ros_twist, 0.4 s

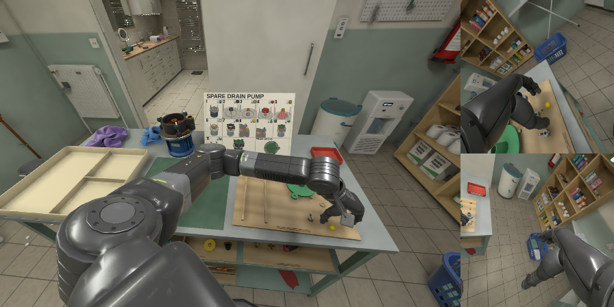R 377 -335 448, 0 0 -100, 100 0 0, 96, tips 15 -12 123, 21 106 124, 4 106 125, -13 107 122, -28 104 102. L 471 15 64, 0 0 -100, -71 71 0, 59, tips 15 -5 125, 23 -77 126, 6 -80 126, -10 -40 66, -22 -39 59. Base. Head 45 40. Camera 63 59 566, 52 54 -66, 71 -71 -2

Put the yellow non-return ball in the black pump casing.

right_twist: {linear: {x: 0.000, y: 0.000, z: 0.000}, angular: {x: 0.00, y: 0.00, z: 0.00}}
right_gripper: {position: 0.096}
right_thumb: {thumb_x: 0.000, thumb_y: 0.000, thumb_z: 0.000}
right_index: {index_x: 0.000, index_y: 0.000, index_z: 0.000}
right_middle: {middle_x: 0.000, middle_y: 0.000, middle_z: 0.000}
right_ring: {ring_x: 0.000, ring_y: 0.000, ring_z: 0.000}
right_little: {little_x: 0.000, little_y: 0.000, little_z: 0.000}
left_twist: {linear: {x: 0.000, y: 0.000, z: 0.000}, angular: {x: 0.00, y: 0.00, z: 0.00}}
left_gripper: {position: 0.035}
left_thumb: {thumb_x: 0.000, thumb_y: -0.028, thumb_z: 0.000}
left_index: {index_x: 0.000, index_y: 0.005, index_z: 0.000}
left_middle: {middle_x: 0.000, middle_y: 0.012, middle_z: 0.000}
left_ring: {ring_x: 0.000, ring_y: 0.000, ring_z: 0.000}
left_little: {little_x: 0.000, little_y: 0.000, little_z: 0.000}
cmd_vel: {linear: {x: 0.000, y: 0.000}, angular: {z: 0.000}}
head: {pan: 0.00, tilt: 0.00}
